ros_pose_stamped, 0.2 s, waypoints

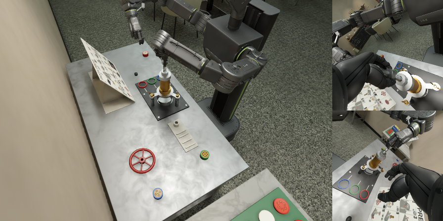R 493 -239 322, 0 0 -100, 11 99 0, 45, tips 13 10 104, 20 68 106, 5 68 105, -8 34 55, -17 33 50. L 455 -18 308, 0 0 -100, 47 88 0, 23, tips 13 -21 105, 20 -56 106, 5 -56 106, -8 -36 47, -18 -35 42. Base. Camera 816 653 916, -29 -53 -80, -88 48 0
right_pose: {position: {x: 0.4926, y: -0.2387, z: 0.3220}, orientation: {x: 0.053, y: 0.999, z: 0.001, w: 0.001}}
right_gripper: {position: 0.0454}
right_thumb: {thumb_x: 0.0126, thumb_y: 0.0103, thumb_z: 0.1043}
right_index: {index_x: 0.0199, index_y: 0.0682, index_z: 0.1056}
right_middle: {middle_x: 0.0051, middle_y: 0.0684, middle_z: 0.1054}
right_ring: {ring_x: -0.0082, ring_y: 0.0335, ring_z: 0.0554}
right_little: {little_x: -0.0174, little_y: 0.0330, little_z: 0.0501}
left_pose: {position: {x: 0.4550, y: -0.0176, z: 0.3082}, orientation: {x: 0.242, y: 0.970, z: 0.000, w: 0.001}}
left_gripper: {position: 0.0227}
left_thumb: {thumb_x: 0.0133, thumb_y: -0.0206, thumb_z: 0.1045}
left_index: {index_x: 0.0204, index_y: -0.0558, index_z: 0.1055}
left_middle: {middle_x: 0.0054, middle_y: -0.0560, middle_z: 0.1058}
left_ring: {ring_x: -0.0082, ring_y: -0.0361, ring_z: 0.0467}
left_little: {little_x: -0.0183, little_y: -0.0348, little_z: 0.0423}
base: {forward: 0.0000, left: 0.0000, turn_left: 0.000}

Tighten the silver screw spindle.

right_pose: {position: {x: 0.4931, y: -0.2387, z: 0.3218}, orientation: {x: 0.053, y: 0.999, z: 0.000, w: 0.001}}
right_gripper: {position: 0.0457}
right_thumb: {thumb_x: 0.0126, thumb_y: 0.0102, thumb_z: 0.1043}
right_index: {index_x: 0.0199, index_y: 0.0680, index_z: 0.1056}
right_little: {little_x: -0.0172, little_y: 0.0330, little_z: 0.0502}
left_pose: {position: {x: 0.4558, y: -0.0174, z: 0.3076}, orientation: {x: 0.241, y: 0.970, z: 0.001, w: 0.000}}
left_gripper: {position: 0.0244}
left_thumb: {thumb_x: 0.0133, thumb_y: -0.0197, thumb_z: 0.1045}
left_index: {index_x: 0.0205, index_y: -0.0566, index_z: 0.1055}
left_middle: {middle_x: 0.0056, middle_y: -0.0569, middle_z: 0.1057}
left_ring: {ring_x: -0.0083, ring_y: -0.0362, ring_z: 0.0464}
left_little: {little_x: -0.0180, little_y: -0.0349, little_z: 0.0423}
base: {forward: -0.0001, left: 0.0000, turn_left: 0.000}
